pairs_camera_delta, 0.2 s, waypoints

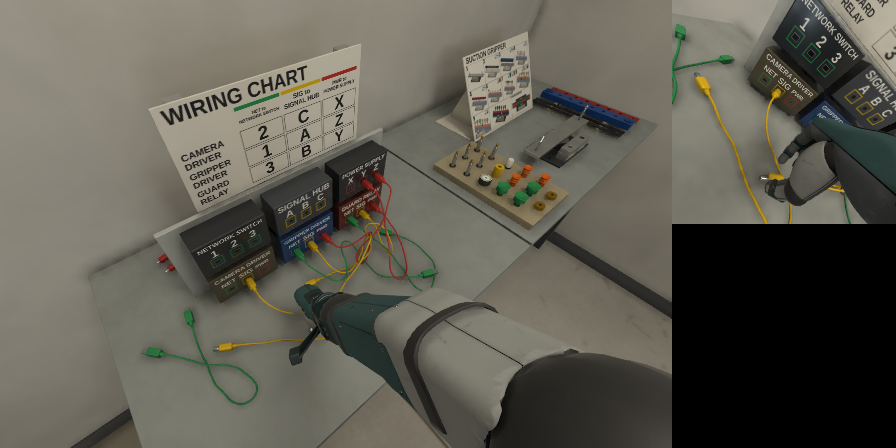R -54 209 688, 0 66 75, -48 -66 58, 16, tips 15 25 125, 15 68 126, 7 43 74. Base. Head 53 49. Camera 698, 0 -66 -75

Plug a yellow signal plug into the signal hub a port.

position x=+3 y=-1 z=-1 rotation rx=+0.5 ry=+0.1 rz=-1.4 grip=+1 thumb thumb_x=+0 thumb_y=+0 thumb_z=+0 index index_x=-1 index_y=+0 index_z=+0 middle middle_x=+0 middle_y=+0 middle_z=-1 | base forward=+0 left=+0 turn_left=+0.0
